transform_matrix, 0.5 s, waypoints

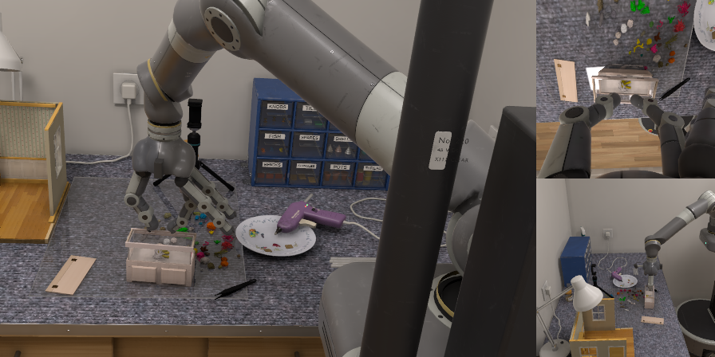R 581 395 128, 1 0 -100, -11 -99 0, 15, tips 0 -20 176, 30 125 157, 0 18 178, -30 125 157. Camera -558 349 767, 90 -12 -43, -9 -99 8
matrix: 0.993 -0.114 0.007 0.581 -0.114 -0.993 0.002 0.395 0.007 -0.003 -1.000 0.128; gripper: 0.015; thumb: 0.000 -0.020 0.176; index: 0.030 0.125 0.157; middle: 0.000 0.018 0.178; ring: -0.030 0.125 0.157

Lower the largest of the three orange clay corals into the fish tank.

matrix: 0.993 -0.114 0.004 0.582 -0.114 -0.993 -0.001 0.394 0.004 0.001 -1.000 0.137; gripper: 0.020; thumb: 0.000 -0.023 0.178; middle: 0.000 0.022 0.180; ring: -0.030 0.124 0.158
